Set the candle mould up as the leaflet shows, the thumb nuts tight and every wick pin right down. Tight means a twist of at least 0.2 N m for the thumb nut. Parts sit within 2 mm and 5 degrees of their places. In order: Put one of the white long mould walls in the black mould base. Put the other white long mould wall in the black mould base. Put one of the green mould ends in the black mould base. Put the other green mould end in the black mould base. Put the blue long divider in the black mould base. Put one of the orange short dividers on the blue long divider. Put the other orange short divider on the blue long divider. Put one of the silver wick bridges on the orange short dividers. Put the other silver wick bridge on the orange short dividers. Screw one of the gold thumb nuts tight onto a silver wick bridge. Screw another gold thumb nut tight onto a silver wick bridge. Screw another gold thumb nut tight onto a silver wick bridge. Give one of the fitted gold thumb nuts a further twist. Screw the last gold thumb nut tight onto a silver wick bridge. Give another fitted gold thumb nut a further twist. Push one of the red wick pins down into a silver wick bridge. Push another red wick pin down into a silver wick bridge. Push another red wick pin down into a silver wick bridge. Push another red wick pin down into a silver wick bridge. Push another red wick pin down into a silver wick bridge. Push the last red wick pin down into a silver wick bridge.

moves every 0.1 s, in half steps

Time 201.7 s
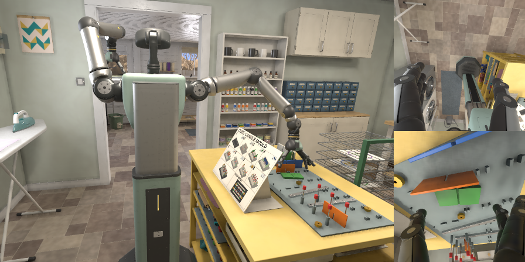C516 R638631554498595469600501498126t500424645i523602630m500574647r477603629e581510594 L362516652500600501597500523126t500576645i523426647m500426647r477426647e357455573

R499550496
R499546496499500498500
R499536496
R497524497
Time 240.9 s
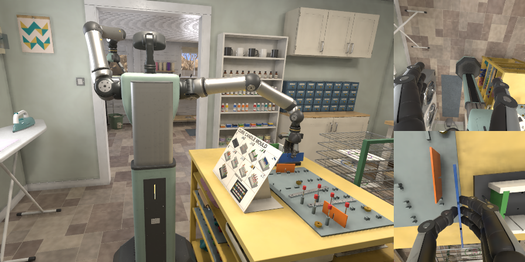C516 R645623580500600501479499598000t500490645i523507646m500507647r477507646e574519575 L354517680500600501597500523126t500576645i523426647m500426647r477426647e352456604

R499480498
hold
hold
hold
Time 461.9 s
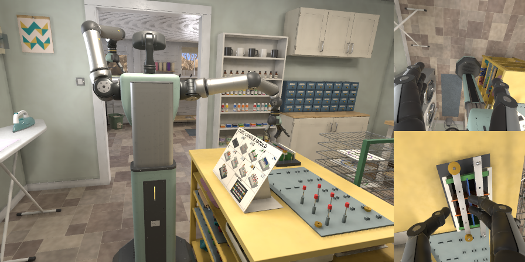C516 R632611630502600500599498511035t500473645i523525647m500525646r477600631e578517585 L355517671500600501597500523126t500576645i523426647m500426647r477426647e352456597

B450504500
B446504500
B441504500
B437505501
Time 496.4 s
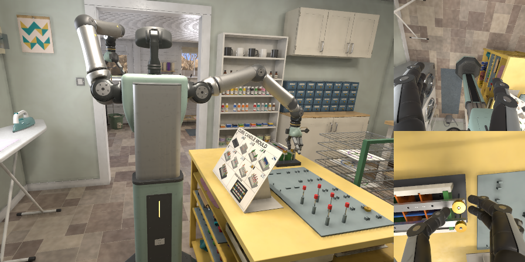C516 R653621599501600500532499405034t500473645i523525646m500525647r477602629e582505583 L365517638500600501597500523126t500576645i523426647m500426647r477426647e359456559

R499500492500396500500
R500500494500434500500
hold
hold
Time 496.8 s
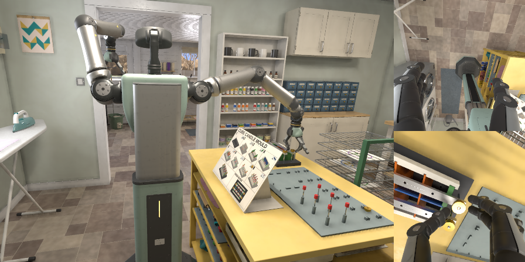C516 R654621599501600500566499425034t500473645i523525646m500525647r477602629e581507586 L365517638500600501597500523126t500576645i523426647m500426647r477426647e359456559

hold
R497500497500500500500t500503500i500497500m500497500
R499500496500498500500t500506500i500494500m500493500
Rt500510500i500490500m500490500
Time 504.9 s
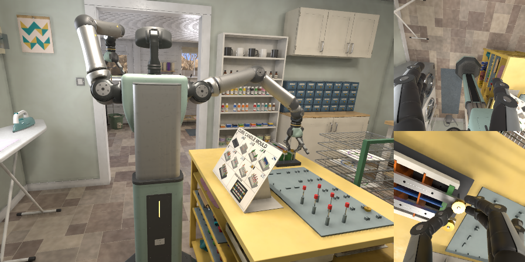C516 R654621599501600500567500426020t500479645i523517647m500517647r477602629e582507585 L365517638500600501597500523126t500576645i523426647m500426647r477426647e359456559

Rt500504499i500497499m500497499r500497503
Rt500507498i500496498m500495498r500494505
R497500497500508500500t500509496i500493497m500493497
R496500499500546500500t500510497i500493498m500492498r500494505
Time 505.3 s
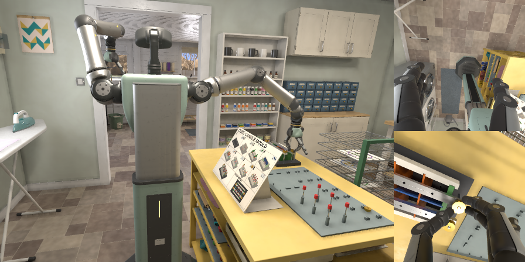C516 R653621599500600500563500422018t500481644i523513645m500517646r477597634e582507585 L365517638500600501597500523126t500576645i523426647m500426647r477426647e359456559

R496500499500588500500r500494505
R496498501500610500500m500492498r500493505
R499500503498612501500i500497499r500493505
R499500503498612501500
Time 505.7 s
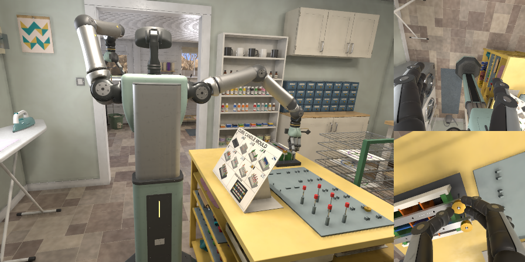C516 R653621600499600499487499401018t500481644i523512645m500517646r477590639e583506581 L365517638500600501597500523126t500576645i523426647m500426647r477426647e359456559

R501500502500614500500i500498499r500494503
R503500501500614500500
R502500499500612500500
R504500499500612500500m500492497r500495503
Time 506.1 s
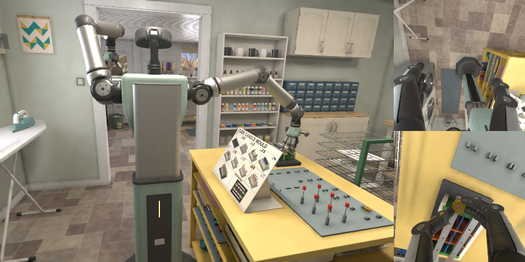C516 R654621601498600500417498444018t500481644i523512645m500517646r477585642e584508576 L365517638500600501597500523126t500576645i523426647m500426647r477426647e359456559

R506500498500614500500r500494503
R505500496500614500500
R504500494500612500500
R504500492498612501500
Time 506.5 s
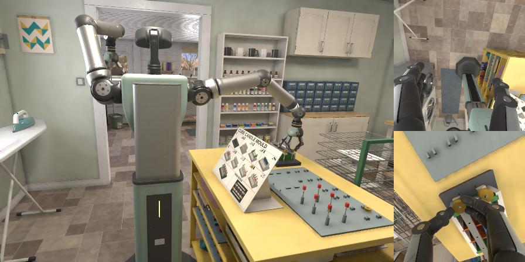C516 R655621602498600502403497526018t500482644i523513645m500517646r477579645e586513572 L365517638500600501597500523126t500576645i523426647m500426647r477426647e359456559

R503500490498614501500
R500500489500612500500
R500500489500612500500
R498500488500612500500
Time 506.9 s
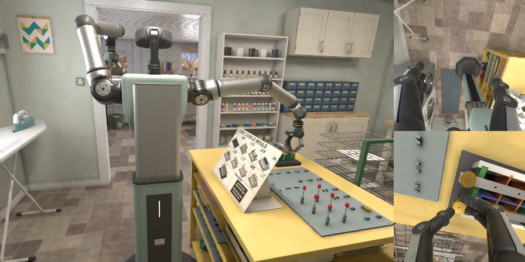C516 R657621601498600503456497590018t500482644i523513645m500518646r477579645e588518569 L365517638500600501597500523126t500576645i523426647m500426647r477426647e359456559

R498500488500612500500
R496498489500612500500
R493498488500614500500
R491500488500612500500
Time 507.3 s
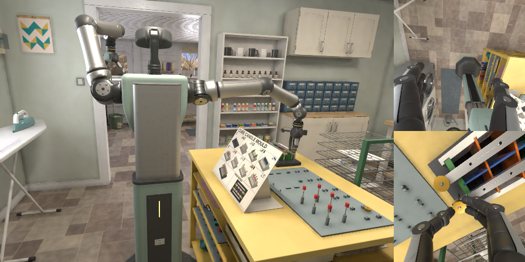C516 R656621599500600503537497593018t500482644i523513645m500518646r477579645e589522565 L365517638500600501597500523126t500576645i523426647m500426647r477426647e359456559

R491500488500612500500
R490500491500614500500t500507498i500495499m500490497r500499500
R488500491500614500500
R488500491500612500500
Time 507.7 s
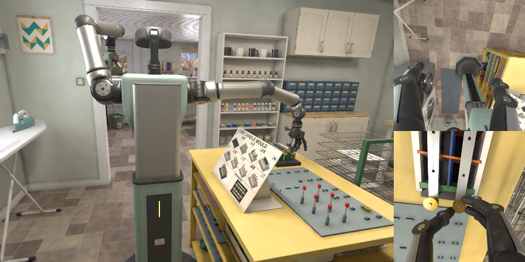C516 R655621598501600502594498534017t500482644i523513645m500517646r477578645e589525561 L365517638500600501597500523126t500576645i523426647m500426647r477426647e359456559

R486500492501606502500
R489500493501568502500
hold
hold
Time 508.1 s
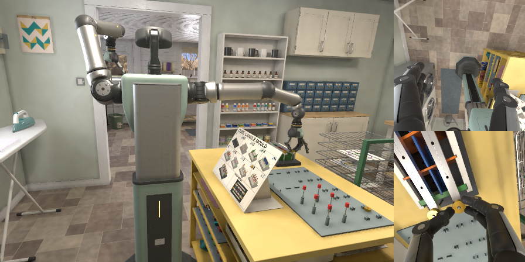C516 R655621598501600501600499494017t500482644i523512645m500517646r477578645e590528560 L365517638500600501597500523126t500576645i523426647m500426647r477426647e359456559

hold
R494500494500498500500t500504499i500498500m500496499
R494500494500496500500t500499500i500499500m500499500
R494500494500496500500i500501500m500501500
R494500494500488500500t500499500
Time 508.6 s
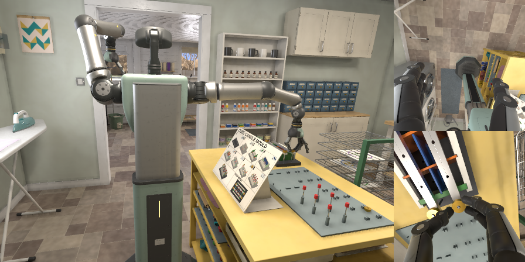C516 R655621598501600501600499496020t500480645i523514646m500518647r477578645e590528560 L365517638500600501597500523126t500576645i523426647m500426647r477426647e359456559

R497500497500448500500t500499500i500501500m500501500
R499500498500406500500t500499500i500501500m500502500
R500498500500386500500t500495500i500505500m500505500r500502499
R501498502500382500500t500493500i500510500m500506500r500512494
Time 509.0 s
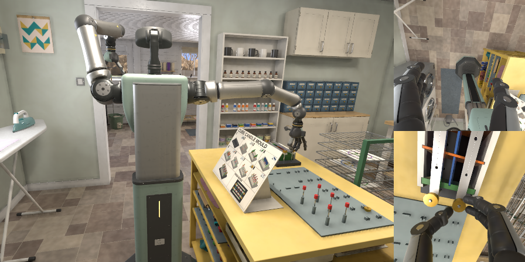C516 R656621598500600502580499560025t500478645i523517646m500520646r477579644e589525562 L365517638500600501597500523126t500576645i523426647m500426647r477426647e359456559

R499500503502384499500t500494500i500510500m500505500r500514492
R499500503502384499500t500497500i500506500r500517490
R498498501500384500500m500502500r500514490
R495500504499384498500r500511492
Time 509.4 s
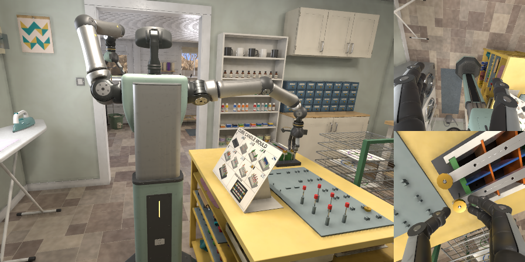C516 R657621599499600502506498600033t500474645i523525646m500524647r477597633e589521566 L365517638500600501597500523126t500576645i523426647m500426647r477426647e359456559

R492500503501384497500i500500501
R492498503502384499500r500504497
R492498503500384500500
R492500503500384500500
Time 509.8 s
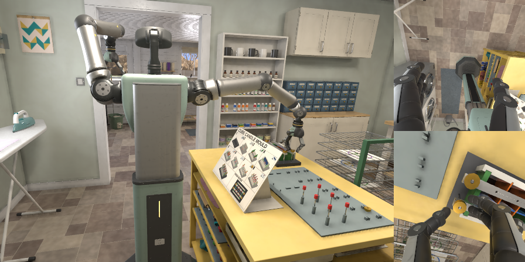C516 R656621601497600502428497569034t500474645i523525647m500525647r477603629e588517570 L365517638500600501597500523126t500576645i523426647m500426647r477426647e359456559

R490500502502384499500
R489498500501384497500
R490498497501386497500
R490498495502384499500
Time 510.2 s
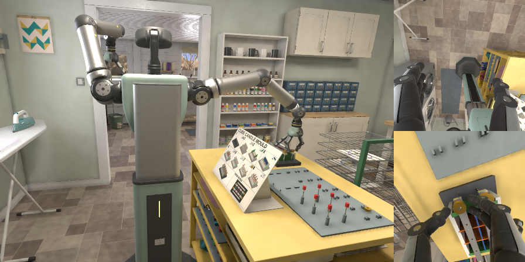C516 R655621601497600500400497491034t500474645i523525647m500525647r477603629e586512573 L365517638500600501597500523126t500576645i523426647m500426647r477426647e359456559

R490500495502384499500
R492500495501390497500
R494500494499434498500
R496500495500478500500
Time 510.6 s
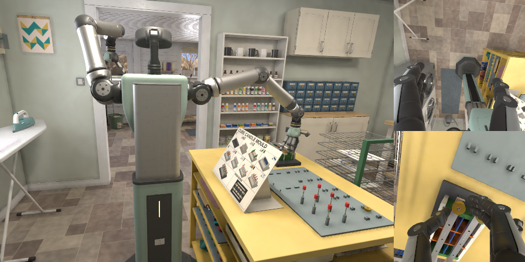C516 R654622601498600499425498434034t500474645i523525647m500525647r477603629e584508577 L365517638500600501597500523126t500576645i523426647m500426647r477426647e359456559

hold
hold
R497498497
hold
Rt500502500i500497500m500498500
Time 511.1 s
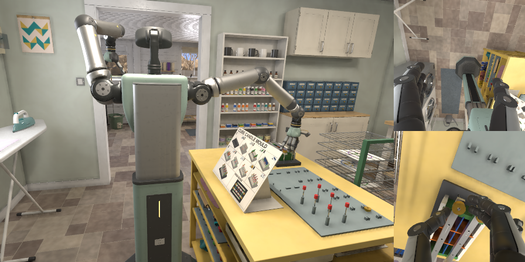C516 R654622601498600499425498434034t500474645i523525647m500525647r477603629e584508577 L365517638500600501597500523126t500576645i523426647m500426647r477426647e359456559

R497498499500498500500t500505500i500494500m500495500
R497496499t500509500i500491500m500491500
Rt500510500i500494500m500490500
R497498497t500505500i500494500m500495500
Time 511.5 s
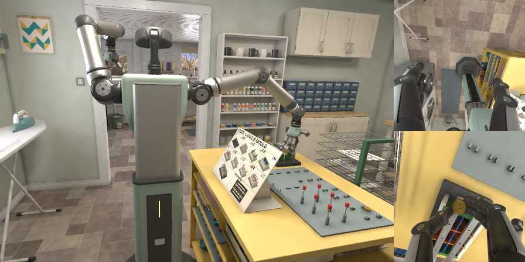C516 R654621601498600499425498433021t500480645i523517647m500518647r477603629e584508577 L365517638500600501597500523126t500576645i523426647m500426647r477426647e359456559

Rt500501499i500498499m500499499
Rt500504498i500497498m500496498r500499501
Rt500508496i500495497m500493497r500495504
R497500497502508499500t500510497i500494498m500492498r500492506
R499498498502548499500m500492498r500493506
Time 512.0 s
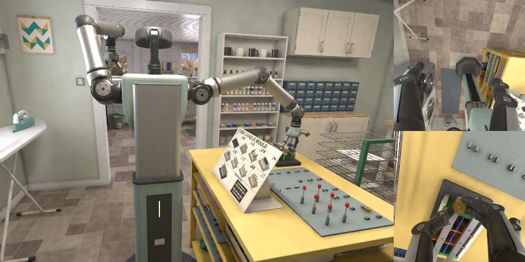C516 R654622601498600500424498435019t500481644i523512645m500518646r477598633e584508577 L365517638500600501597500523126t500576645i523426647m500426647r477426647e359456559

R501498497500590500500t500509497m500491497r500494505
R503498497500612500500t500509497i500496499m500490497r500493505
R503498497500614500500
R502498495498612501500
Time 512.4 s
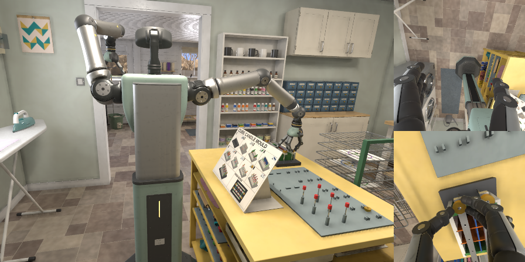C516 R655621602498600501400497505019t500482645i523512645m500518647r477590639e586512572 L365517638500600501597500523126t500576645i523426647m500426647r477426647e359456559

R502498495498614501500t500510497i500496499m500490497r500495503
R502498493500612500500r500494503
R501498491500614500500
R499498492500616500500i500495498m500489496r500495503
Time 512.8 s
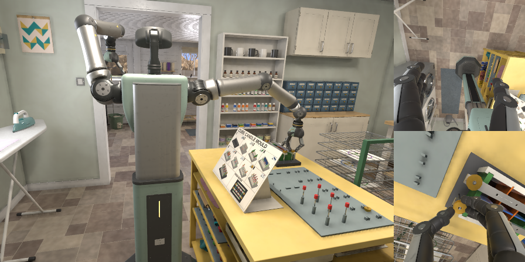C516 R656621601498600502439497579018t500482645i523512646m500518647r477584642e588517569 L365517638500600501597500523126t500576645i523426647m500426647r477426647e359456559

R498498490500614500500m500488496r500495502
R497498491500616500500
R496498489500614500500
R494498489500614500500t500510496r500498501
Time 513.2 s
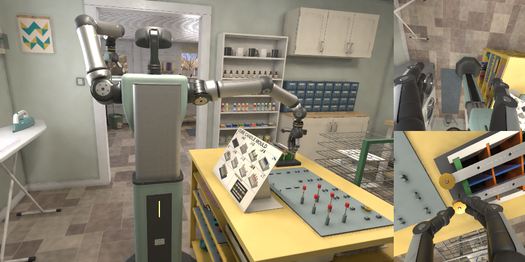C516 R656621599499600503519497598018t500482645i523511645m500518647r477579644e589521565 L365517638500600501597500523126t500576645i523426647m500426647r477426647e359456559

R494498489500616500500
R492498490498616501500
R490498491498608501500
R493500492500568500500
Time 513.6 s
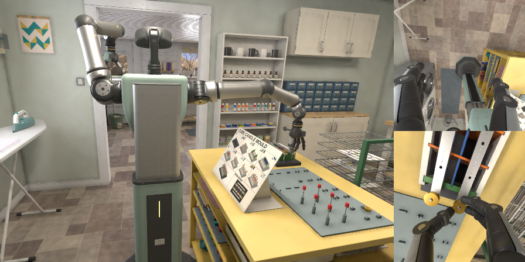C516 R655622598500600502586499551018t500482645i523511645m500518647r477578645e589525563 L365517638500600501597500523126t500576645i523426647m500426647r477426647e359456559

hold
R495498493
hold
Rt500508497i500497499m500492498
Rt500503499i500499499m500497499
Rt500499500i500501500m500501500
hold
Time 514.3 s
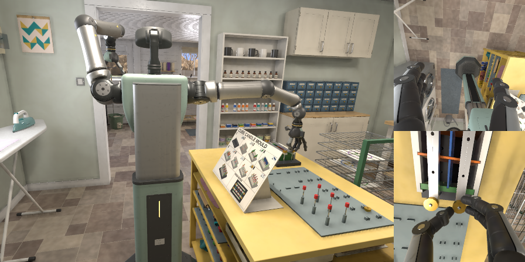C516 R655621598500600502591499541021t500480645i523512645m500519647r477578645e589526562 L365517638500600501597500523126t500576645i523426647m500426647r477426647e359456559

Rt500499500i500501500m500501500
Rt500499500i500501500m500501500
Rt500497500i500503500m500503500
Rt500493500i500510500m500506500r500508496
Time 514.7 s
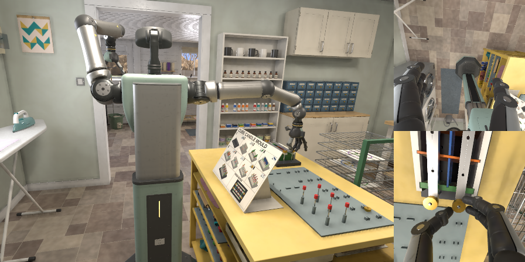C516 R656621598500600502591499542024t500479645i523515646m500520647r477578645e589525562 L365517638500600501597500523126t500576645i523426647m500426647r477426647e359456559

Ri500513501r500515491
Rt500496500i500510501r500519488
Ri500504501r500515490
Rr500512492
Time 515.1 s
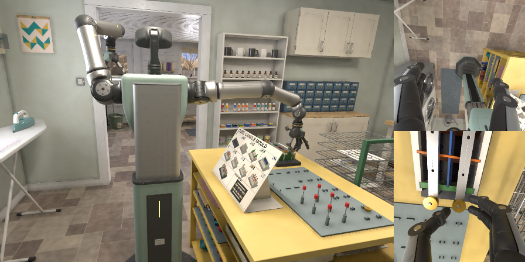C516 R656621598500600502591499542033t500474645i523525647m500525647r477597634e589525562 L365517638500600501597500523126t500576645i523426647m500426647r477426647e359456559

hold
Rr500504497
R494496496r500502498
R492482496500498500500
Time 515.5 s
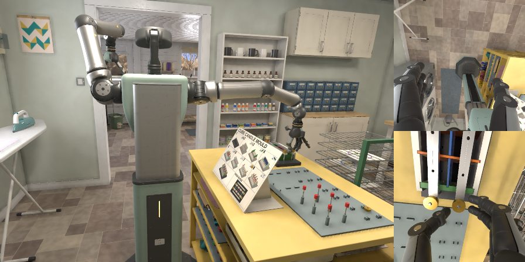C516 R656621598500600502591499542034t500474645i523525647m500525647r477602630e589525562 L365517638500600501597500523126t500576645i523426647m500426647r477426647e359456559

R492464496500492500500
R490458495500482500500r500503497
R487462494499470498500
R485472495499454498500r500504496
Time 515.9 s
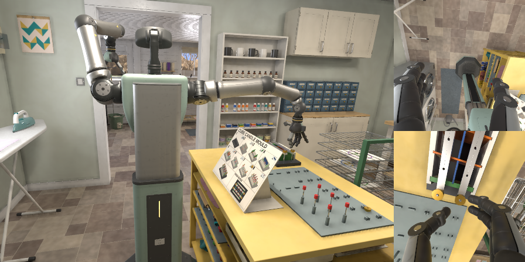C516 R655613598501600502582498557034t500474645i523525647m500525647r477601631e589521560 L365517638500600501597500523126t500576645i523426647m500426647r477426647e359456559

R484480497498440501500
R483488500498430501500
R481496501498424501500
R480498499500418500500
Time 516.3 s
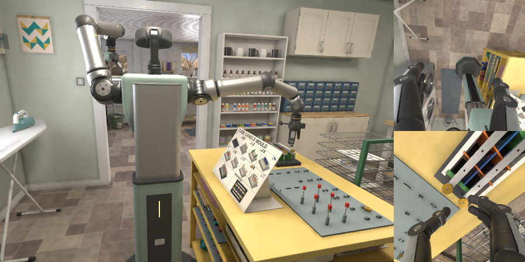C516 R652611599500600501541499591034t500474645i523525647m500525647r477600631e588516559 L365517638500600501597500523126t500576645i523426647m500426647r477426647e359456559

R480500497500416500500
R480498497498414501500
R482498496497414499500
R480500499500414500500
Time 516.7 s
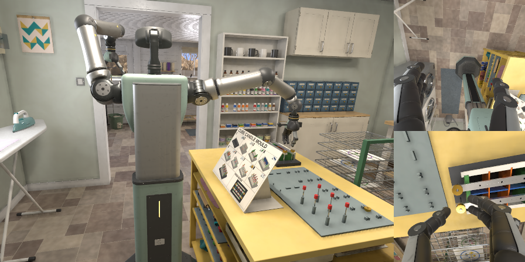C516 R648610599500600500478500598034t500474645i523525647m500525647r477600632e587510558 L365517638500600501597500523126t500576645i523426647m500426647r477426647e359456559

R480500499500414500500
R480500499500414500500
R482498496500416500500
R482498498500422500500
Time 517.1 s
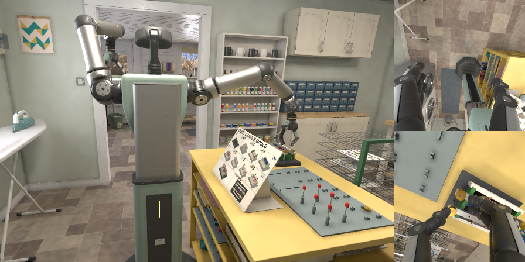C516 R645611599500600500424500565034t500474645i523525647m500525647r477600632e585504558 L365517638500600501597500523126t500576645i523426647m500426647r477426647e359456559

R484500497500428500500
R487504498500438500500
R489510498498448501500
R490520497500466500500
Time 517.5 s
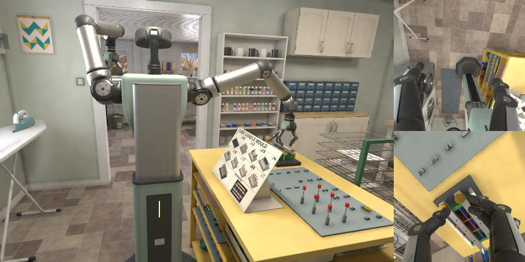C516 R642612599499600499404500528034t500474645i523525647m500525647r477600632e583500560 L365517638500600501597500523126t500576645i523426647m500426647r477426647e359456559

R493526498500480500500
R497518497
hold
hold
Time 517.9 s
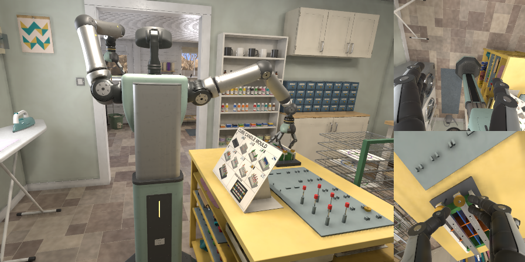C516 R642616599499600499403500523034t500474645i523525647m500525647r477600632e584501561 L365517638500600501597500523126t500576645i523426647m500426647r477426647e359456559

hold
hold
hold
hold
R496512495503500503500
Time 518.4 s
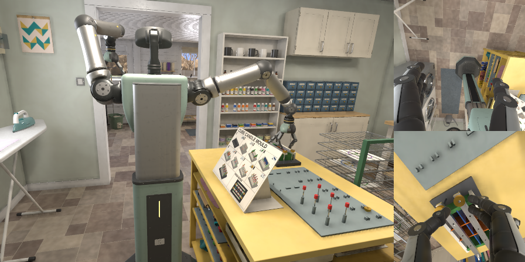C516 R642615599499600499403500523034t500474645i523525647m500525647r477600632e584501561 L365517638500600501597500523126t500576645i523426647m500426647r477426647e359456559

R495524493504500505500
R498526494
R498522494
R497512497
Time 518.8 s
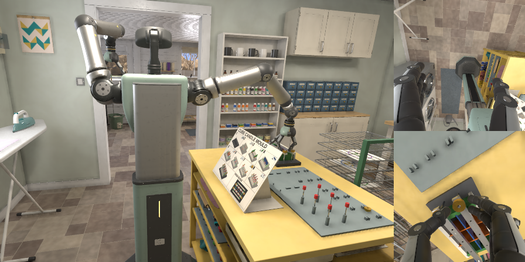C516 R642621599497600501403497523034t500474645i523525647m500525647r477600632e585505561 L365517638500600501597500523126t500576645i523426647m500426647r477426647e359456559

R497502497
hold
hold
R499500496t500503500i500498500m500498500r500503498
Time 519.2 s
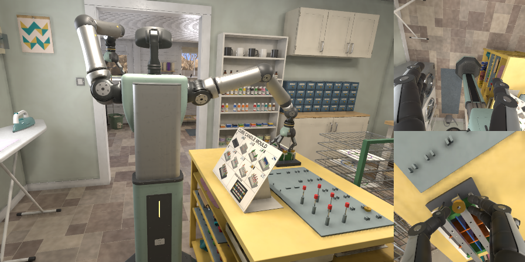C516 R642621599497600501403497523034t500474645i523525647m500525647r477600632e585505561 L365517638500600501597500523126t500576645i523426647m500426647r477426647e359456559

R499502496500498500500t500506500i500494500m500494500
Rt500509500i500491500m500491500
R499500496500500500500t500506500i500493500m500494500
Rt500506500i500495500m500494500
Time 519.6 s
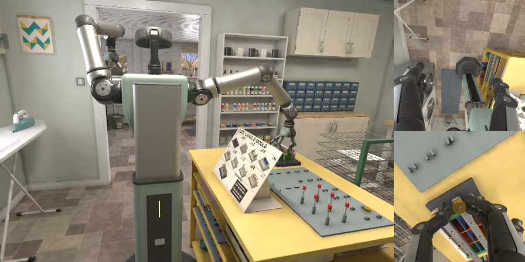C516 R642621599497600501403497522021t500480645i523518647m500519647r477602629e585505562 L365517638500600501597500523126t500576645i523426647m500426647r477426647e359456559

R497498497t500502499i500499499m500498499
Rt500505498i500498499m500495498r500498502
R499500496502508499500t500506497i500497498m500494497r500494505
R501500496500544500500i500497499m500494498
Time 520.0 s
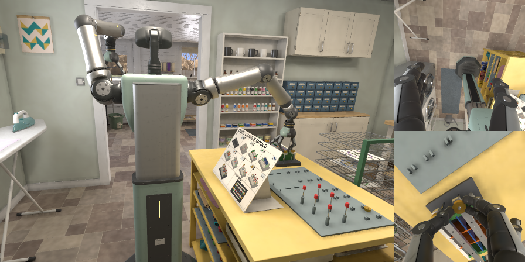C516 R642622599497600502404497529019t500482645i523515645m500518647r477599632e585505561 L365517638500600501597500523126t500576645i523426647m500426647r477426647e359456559

R502498495500584500500t500507498i500497499m500494498r500494505
R504498492500604500500i500497500m500493498r500494505
R502498489500600500500t500507498i500497499m500493498r500494505
R496498489498564501500t500508497i500495499m500493498r500493505
